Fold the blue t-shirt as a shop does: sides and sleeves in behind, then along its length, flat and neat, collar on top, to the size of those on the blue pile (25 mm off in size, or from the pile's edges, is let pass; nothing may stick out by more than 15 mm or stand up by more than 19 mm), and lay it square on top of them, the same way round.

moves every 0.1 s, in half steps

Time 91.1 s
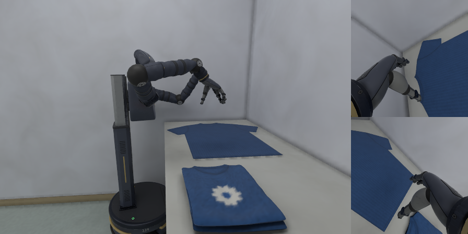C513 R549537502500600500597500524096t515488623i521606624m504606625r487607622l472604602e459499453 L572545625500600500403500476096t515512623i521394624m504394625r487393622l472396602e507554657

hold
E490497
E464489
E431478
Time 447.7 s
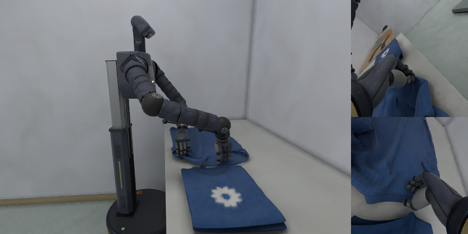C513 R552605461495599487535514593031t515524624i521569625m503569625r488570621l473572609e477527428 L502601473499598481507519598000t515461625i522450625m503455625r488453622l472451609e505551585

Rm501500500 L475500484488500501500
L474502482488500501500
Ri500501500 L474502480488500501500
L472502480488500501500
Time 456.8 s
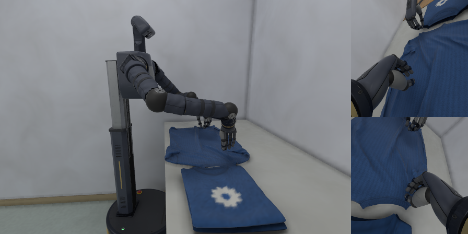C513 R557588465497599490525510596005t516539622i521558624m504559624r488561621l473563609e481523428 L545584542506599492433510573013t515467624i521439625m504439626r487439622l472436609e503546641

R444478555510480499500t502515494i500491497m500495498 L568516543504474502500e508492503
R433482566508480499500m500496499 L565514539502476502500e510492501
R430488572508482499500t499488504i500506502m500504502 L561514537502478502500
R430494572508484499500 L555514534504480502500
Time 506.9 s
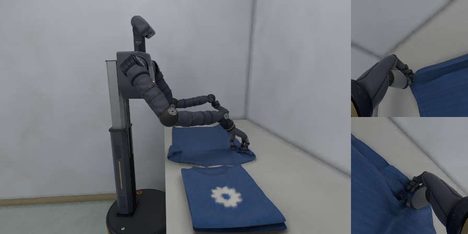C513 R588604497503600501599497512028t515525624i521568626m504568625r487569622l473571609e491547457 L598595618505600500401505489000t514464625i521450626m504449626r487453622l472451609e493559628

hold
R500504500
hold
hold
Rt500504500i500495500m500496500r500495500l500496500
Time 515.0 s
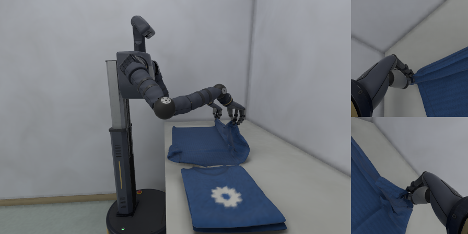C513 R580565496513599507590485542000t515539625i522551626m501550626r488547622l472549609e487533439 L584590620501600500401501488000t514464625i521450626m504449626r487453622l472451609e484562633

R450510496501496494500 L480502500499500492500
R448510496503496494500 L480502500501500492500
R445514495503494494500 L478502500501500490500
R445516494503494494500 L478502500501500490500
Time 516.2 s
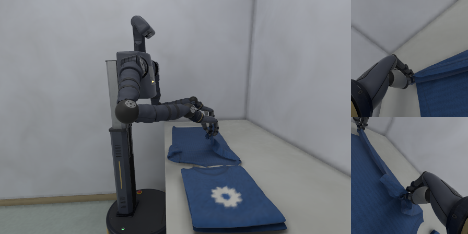C513 R547581494529594517582466546000t515539625i522551626m501550626r488547622l472549609e452533424 L570594620523597502403523489000t514463625i521450626m504449626r487453622l472451609e459567634

R466536497502500496500 L480514500501500490500
R470538497502500496500 L482514498501500492500
R474536498 L486514497501500494500
R478534498 L488514499502500496500
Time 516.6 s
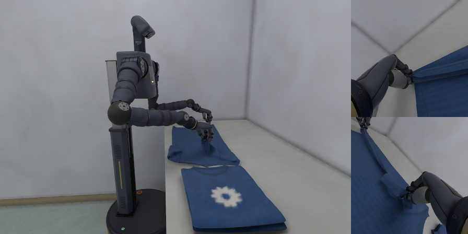C513 R540588493531593518581464546000t515539625i522551626m501550626r488547622l472549609e445535425 L567597620529596503405529489000t514463625i521450626m504449626r487453622l472451609e452567632

R482530499502500498500 L490516501502500496500
R484526499 L492514501500500496500
R490514499 L494508500
hold
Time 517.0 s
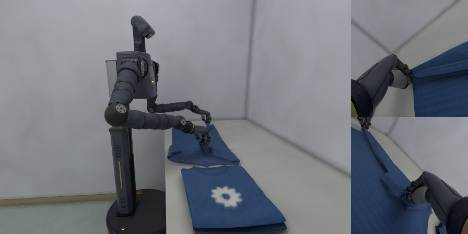C513 R538593493533593519581462546000t515539625i522551626m501550626r488547622l472549609e441537426 L565599620531595503405531489000t514463625i521450626m504449626r487453622l472451609e449568631

R500500500 L500500500
hold
hold
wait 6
R506500500 L502500500
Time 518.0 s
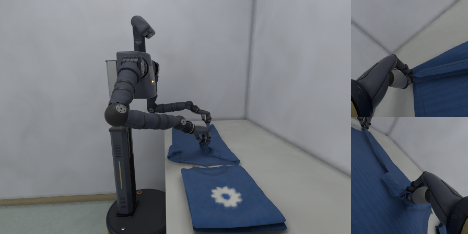C513 R538593493532593519581463546000t515539625i522551626m501550626r488547622l472549609e441537426 L566599620530595503405531489000t514463625i521450626m504449626r487453622l472451609e449568631

R512502501 L506500501
R516502503 L508500501
R518502502 L508502501
R520504500 L508502499
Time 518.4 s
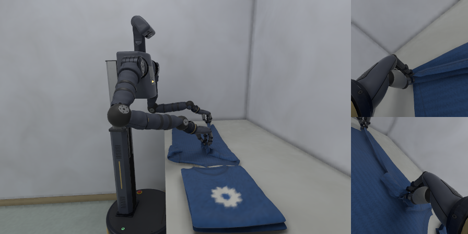C513 R541593493532593519581463546000t515539625i522551626m501550626r488547622l472549609e444538427 L567600620530595503405531489000t514463625i521450626m504449626r487453622l472451609e451568631

R522506502 L510502499
R524506502 L510502501
R524508502 L510502501
R522510502 L508502501
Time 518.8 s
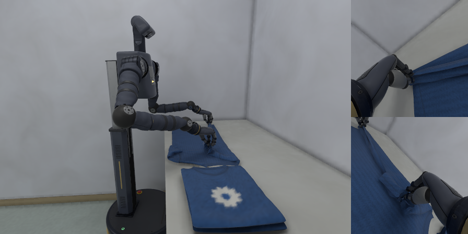C513 R546595494532593519581463546000t515539625i522551626m501550626r488547622l472549609e448539428 L569600620530595503405531489000t514463625i521450626m504449626r487453622l472451609e453568631

R520512502 L508504501
R518512501 L508506499
R518514501 L508506499
R516516501 L506506501
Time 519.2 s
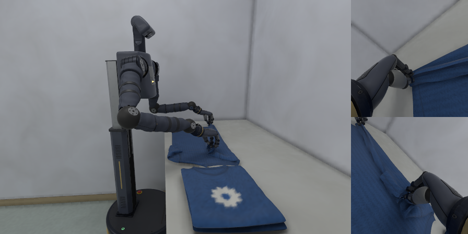C513 R550598494532593519581463546000t515539625i522551626m501550626r488547622l472549609e452541430 L571601620530595503405531489000t514463625i521450626m504449626r487453622l472451609e454568631

R514514501 L504508502
R512512501 L504508500
R510510501 L502506500
R504508502
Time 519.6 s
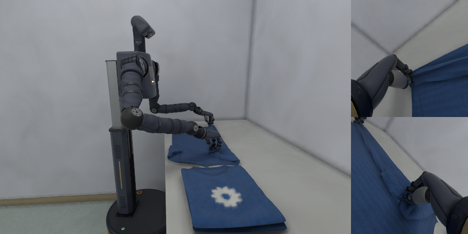C513 R553600494532593519581463546000t515539625i522551626m501550626r488547622l472549609e455542431 L572602620531595503405531489000t514463625i521450626m504449626r487453622l472451609e455568630

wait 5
L500502502
hold
hold
hold
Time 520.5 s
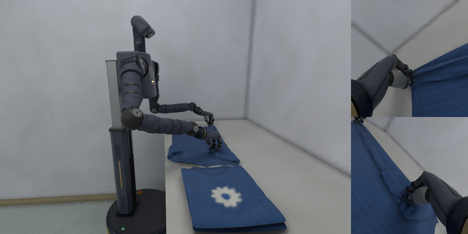C513 R553601494532593519581463546000t515539625i522551626m501550626r488547622l472549609e455542431 L572603620530595503405531489000t514463625i521450626m504449626r487453622l472451609e455568630

R504486500 L504496500500500502500
R510474499498502502500 L508492499500500504500e513496511
R514466501496502504500 L510488501500500504500
R516462503496502504500 L510486501499500506500
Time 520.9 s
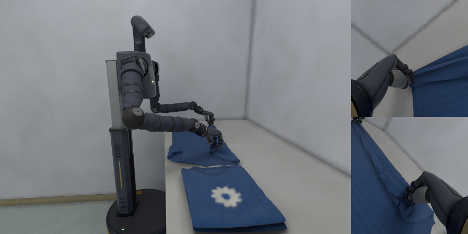C513 R555596494531593517582464545000t515539625i522551626m501550626r488547622l472549609e457541430 L573601620528596503405529489000t514463625i521450626m504449626r487453622l472451609e457567632

R520458502496502504500e527480490 L512484501499500506500
R522456502499502506500e533478491 L512482501499500508500
R528458502497502506500 L514484501499500508500
R530458503497502506500 L516486501499500508500
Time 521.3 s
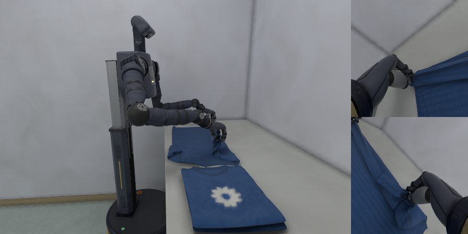C513 R560587494528595515584469545000t515539625i522551626m501550626r488547622l472549609e463537429 L575598620523597502403523489000t514463625i521450626m504449626r487453622l472451609e463567633

R535458505497502508500 L518488502499500510500
R541460505497502508500 L520488502499500510500
R547464504495502508500 L522492502499500508500
R550466504495504510500 L522494502499500508500
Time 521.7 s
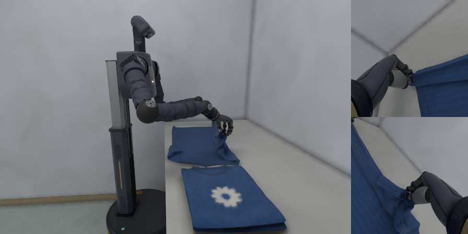C513 R568579495522597511586475544000t515539625i522551626m501550626r488547622l472549609e472535431 L579596621516599501402516488000t514463625i521450626m504449626r487453622l472451609e470565634

R554468504495504510500 L520496502499500510500
R557472505495502510500 L520498502499500510500
R557480505495502510500 L522500500499500508500
R554490504495504510500 L522500500499500508500
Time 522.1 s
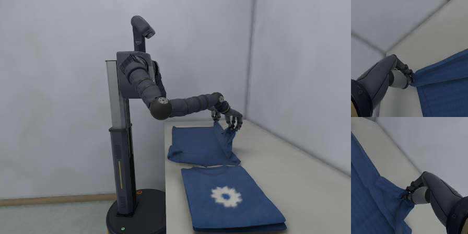C513 R580573496514599507589484543000t515539625i522551626m501550626r488547622l472549609e485533437 L584596621509600500401509488000t514463625i521450626m504449626r487453622l472451609e478564634

R548500504495504508500 L522500500501500508500
R545506504495504508500 L522500502501500508500
R540512503495504508500 L520500502499500506500
R538514503497502506500 L516502501499500506500
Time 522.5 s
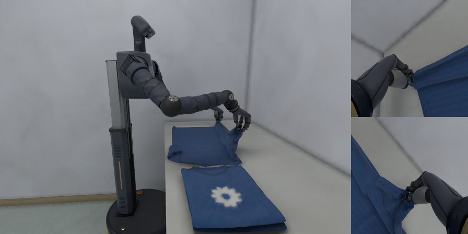C513 R590575496507600503591492541000t515539625i522551626m501550626r488547622l472549609e495532444 L588596621503600500401503488000t514463625i521450626m504449626r487453622l472451609e485561633

R532516503497502506500 L514502501499500506500
R528516502496502504500 L514502501500500504500
R516510501498502502500
hold
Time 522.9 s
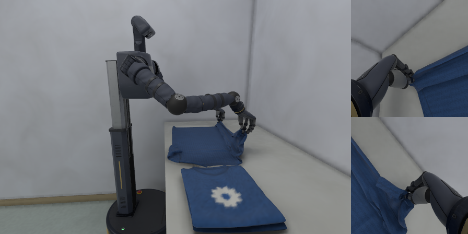C513 R595578497503600502592497540000t515539625i522551626m501550626r488547622l472549609e500531450 L591596621500600500401500488000t514463625i521450626m504449626r487453622l472451609e488560632

L498498500500500500500
hold
hold
hold
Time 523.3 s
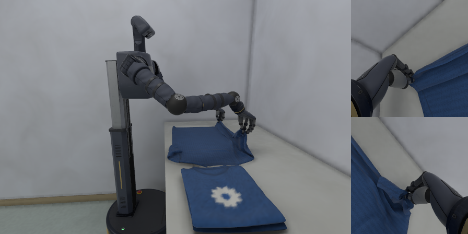C513 R595578497503600502592497540000t515539625i522551626m501550626r488547622l472549609e500531450 L591596621500600500401500488000t514463625i521450626m504449626r487453622l472451609e488560632

hold
hold
hold
hold
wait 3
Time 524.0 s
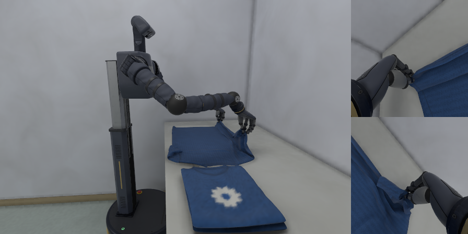C513 R595578497503600502592497540000t515539625i522551626m501550626r488547622l472549609e500531450 L591596621500600500401500488000t514463625i521450626m504449626r487453622l472451609e488560632

hold
R490500499500500498500 L496500500
R478500498502498496500 L490500501500500496500
R470500497503498494500 L486498499501500494500
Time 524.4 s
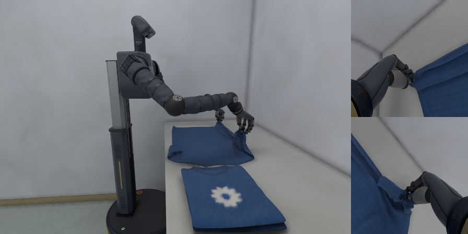C513 R592578496505600502591494540000t515539625i522551626m501550626r488547622l472549609e498532448 L590596621502600500401502488000t514463625i521450626m504449626r487453622l472451609e487561632

R466500497503498494500 L484496497501500494500
R460504497503496494500 L482498498501500494500
R458506497503496492500 L482500499499500492500
R457508496505496492500 L480500500499500492500
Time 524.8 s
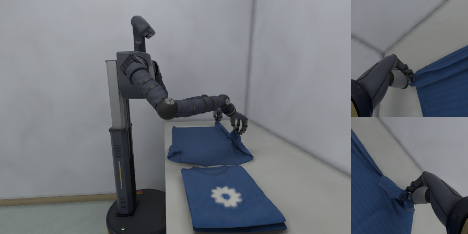C513 R584579496511599505590488542000t515540625i522551626m501550626r488547622l472549609e490534442 L586596621507600500401507488000t514463625i521450626m504449626r487453622l472451609e481562633

R455510496505496490500 L478500500501500492500
R453514496505498490500 L478500498501500492500
R453522496507498489500 L478500498501500490500
R455526496507496489500 L476502498501500490500
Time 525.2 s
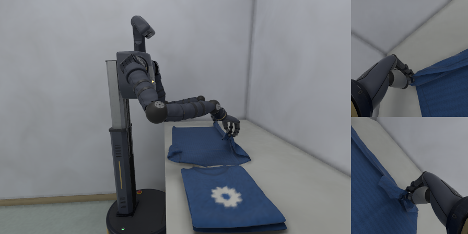C513 R576582495518598509588480543000t515540625i522551626m501550626r488547622l472549609e479537436 L582596621513599501402513488000t514463625i521450626m504449626r487453622l472451609e474564634

R455528496505496490500 L476504498501500492500
R458528497505498490500 L478506498501500492500
R460528497505498492500 L480508500501500492500
R464528497503498494500 L482510499501500492500
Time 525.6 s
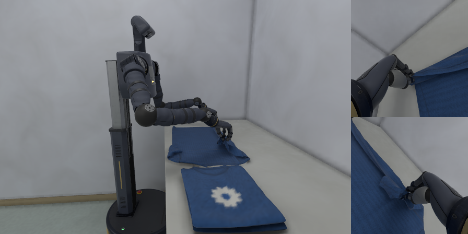C513 R566588495526596514585471544000t515540625i522551626m501550626r488547622l472549609e469539433 L577597620520598502403520489000t514463625i521450626m504449626r487453622l472451609e467566634

R470528497503500494500 L482512499501500492500
R472528498 L482512499501500492500
R474526498502500496500 L484510499499500492500
R480522498502500496500 L488510499500500494500
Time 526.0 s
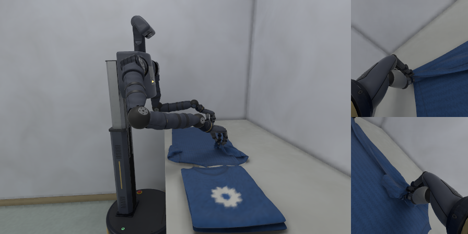C513 R560594494529594515584467544000t515540625i522551626m501550626r488547622l472549609e462541432 L574600620526597502404526489000t514463625i521450626m504449626r487453622l472451609e460567633

R484518499502500498500 L490508499502500496500
R490510501 L494504499
R496504500 L498502500
hold
hold
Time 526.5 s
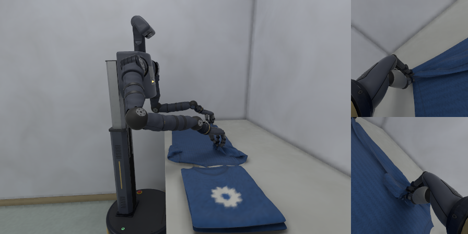C513 R558596494530594516584466543000t515540625i522551626m501550626r488547622l472549609e459542432 L573601620527596503404527489000t514463625i521450626m504449626r487453622l472451609e458567632

R500500500
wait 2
R498504500 L496502500
R498508500 L492504501500500498500
R496512500 L486506499
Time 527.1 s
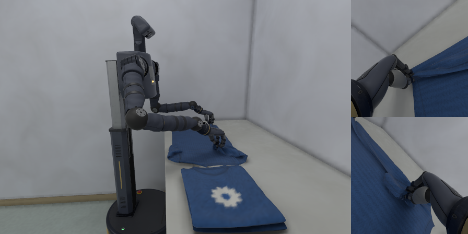C513 R558597494530594516584466543000t515540625i522551626m501550626r488547622l472549609e459542432 L572601620528596503405528489000t514463625i521450626m504449626r487453622l472451609e457567632

R494516500500500498500 L482506499500500498500
R494518499 L482508499500500496500
R494516499 L482510501
R494514500 L484508501500500498500
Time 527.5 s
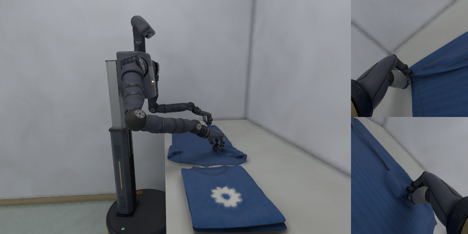C513 R557601494530594516583466543000t515540625i522551626m501550626r488547622l472549609e458544433 L568603620530595503405530489000t514463625i521449626m504449626r487453622l472451609e452568632

R496512500 L486506499500500498500
L492504499
hold
hold
R500502500
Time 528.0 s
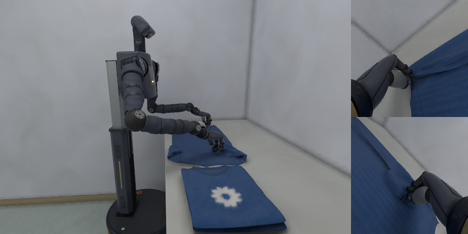C513 R556602494530594516583466543000t515540625i522551626m501550626r488547622l472549609e457544434 L566604620530595503405531489000t514463625i521449626m504449626r487453622l472451609e450568631

Rt505538480i496478489m503490494r500501500l500501500 Lt505463481i497522489m501511494r500499500l500499500
R498500500t503521490i498491495m503499497r499508501l498508501 Lt503478490i499509495m500501497r500492501l499493501
R496498500t501496498i499509499m502512500r498521502l499516501 L498498500t501502499i500488501m499489499r499484501l499481501
Rt500483500i499517500m501514500r499524502l501521500 L496498500t500514500i499486499m498485500r499476501l500483500
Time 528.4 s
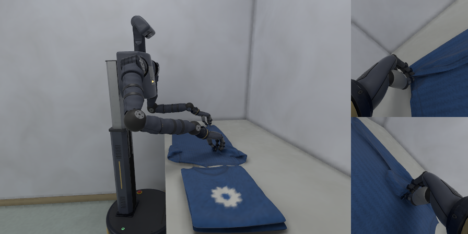C513 R556602494530594516583466543003t515539623i521557625m503558625r486561623l471561611e457544434 L566603620530595503405531489005t515462623i522443626m504442625r487441623l471438610e450568632

R498498500t501480501i499518500m501517500r501515500 Lt501518501i499481500m499485500r500484500l501486499
R498498500t500486501i499512500m501511500r502505498l501508499 L498498500t500513500i499487499m500490500r501492499l501492499
R498498498t500496500i500503500m501505500 L498498500t500504500i500494500
R498498498r500500499 L498498500i501500500m500499500
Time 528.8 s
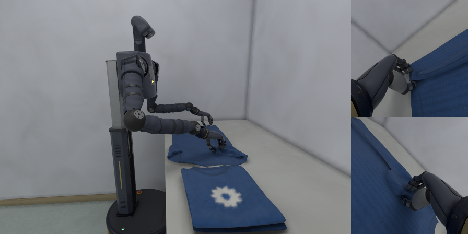C513 R556602494530594516583466543034t515523625i521571626m504571625r488571622l472573610e456544433 L566603620530595503405531489034t515478624i521428625m504429625r487429622l472428609e449567632

R498498500i500499500 L498498500i500501500
R498498502 L498498500
R498498500 L498500500
L498500500
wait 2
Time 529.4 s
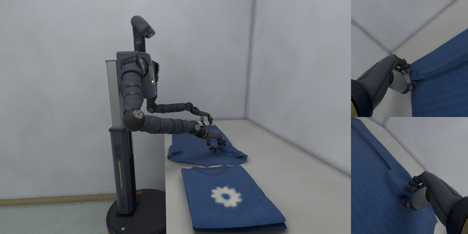C513 R555601494530594516583466543033t515523624i521570626m504571625r487571622l472573609e456544433 L565603620530595503405531489033t515477624i521429625m504430625r487429622l472427609e449567632

R500488502498500504500 L500482498500500504500
R500476500497500506500 L502464498499500510500
R500468498497500508500e517476483 L503456494499502514500
R500466498495500510500 L503462490499504516500
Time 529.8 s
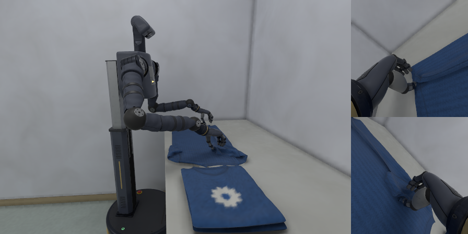C513 R555598494528595514584469544033t515523624i521570626m504571625r487571622l472573609e458541431 L565598620526597503404526489033t515477624i521429625m504430625r487429622l472427609e452567634

R500470496495500510500 L504470482499508514500
R498476496495502512500 L506478475499514510500
R497480490493504513500 L505482463501518510500
R495484486493504513500 L508484449501520510500
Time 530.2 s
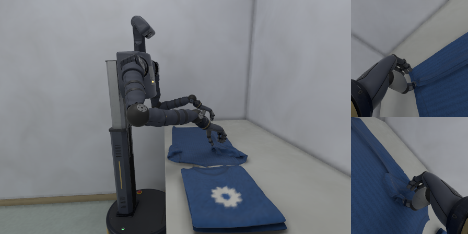C513 R554592492518598509588479544033t515523624i521570626m504571625r487571622l472573609e461538429 L566592614516599501401516498033t515477624i521429625m504430625r487429622l472427609e459566637

R493488483495504512500 L509488439501520510500
R492490479495504512500 L510492431499518510500
R490492477495504510500 L510494427499516508500
R490494479495504510500 L510494429501516508500
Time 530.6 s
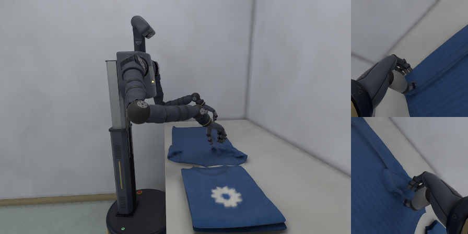C513 R552590488510599505590489542033t515523624i521570626m504571625r487571622l472573609e462534427 L568590599509600499401509512033t515477624i521429625m504430625r487429622l472427609e469566634

R490496481495504508500 L509496435500514506500
R493498483497502506500 L509498445498510504500
R495500490498502504500 L505500467
L501498488500502502500
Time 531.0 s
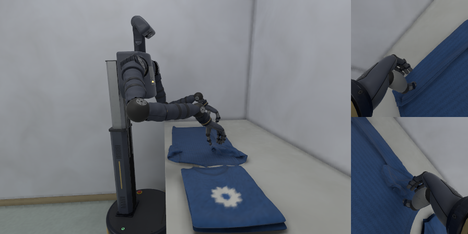C513 R550589484505600502592495540033t515523624i521570626m504571625r487571622l472573609e462532425 L569589588505600499402505519033t515477624i521429625m504430625r487429622l472427609e475566628

hold
hold
R506500503500502500500t500503500i500497500m500497500r500497500l500497500 L504500478500504500500t500496500i500503500m500504500r500505500l500504500
R512500505500506500500t500508498i500495499m500498499 L508500451500508502500t500495500i500509500r500506500l500505500
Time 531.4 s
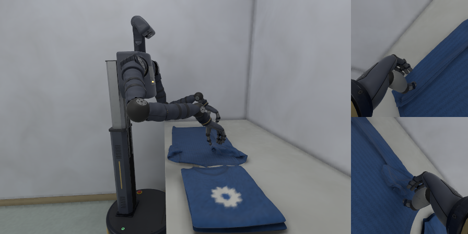C513 R551589485505600502592495539031t515524624i521570626m504570625r487570622l472572609e463533426 L569589586504600499402505521031t515476624i521430625m504431625r487430622l472428609e476566627

R517502507500508500500t500502500i500498500m500497500 L513502435502510506500t500495500i500504500m500505500r500506500l500505500
R517504507500508500500t500508498i500495499m500498499 L514502429502510506500t500495500i500505500m500505500r500505499l500505500
R519506508500510500500t500498501i500501500m500499500 L514500423502512506500t500496500i500503500m500505500l500504500e547490466
R519508510500512502500 L513500417503514508500t500497499i500502500m500501500r500502500e559480481
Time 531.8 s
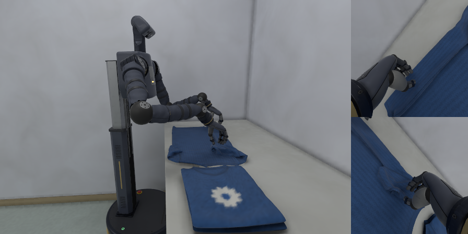C513 R554590486505600502594495533021t515530623i521565625m504567625r487568622l472570609e465536429 L572590571500600500404500529018t515470624i521437625m504437625r487437621l472435609e484565619

R519512510500512502500 L513502417503516508500t501485496i500508498m500503499e567472488
R519514508498512500500 L513506419503516508500t500496499i500502500m500501500e567466488
R515516507498512500500 L514506423503516508500t501490497i500505498m500504499e565464485
R511518507500514500500 L512506425503516508500t499507502i500496501m500500501e562462479
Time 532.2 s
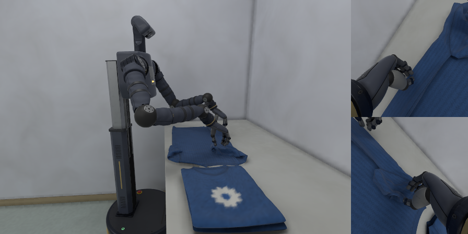C513 R558593488504600501597496524026t515526624i521568625m504568625r487568622l472570609e468540434 L574591553494600504408493540005t516461622i521442624m504440625r487438622l472436609e499558616

R508520503500514500500 L508508433503516508500e548470470
R506522503500512500500 L507510439501516508500
R502524502500508500500 L506512447500514506500m500499500
R500524502500504500500 L504518453500510504500
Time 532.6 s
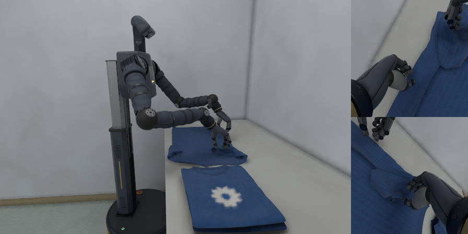C513 R560598489503600501599496516026t515526624i521568625m504568625r487568622l472570609e469544437 L576593540489599507414487550014t515467624i521438625m504439626r487438622l472436609e507553608

R500524500 L503532464500504502500
R498526500 L502546472
R498526500 L500550478500500500500
R500522500 L501544484
